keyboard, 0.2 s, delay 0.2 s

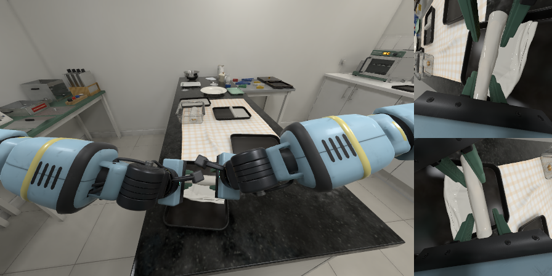R 23 365 290, -31 79 53, 7 -53 84, 42. L -60 372 296, 30 71 64, -7 68 -73, 27. Base. Head 0 35. Camera 407, 0 57 82, 100 0 0

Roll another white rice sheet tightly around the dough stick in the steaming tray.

R> d4 r8 s6 k5 z14 L> r1 x3
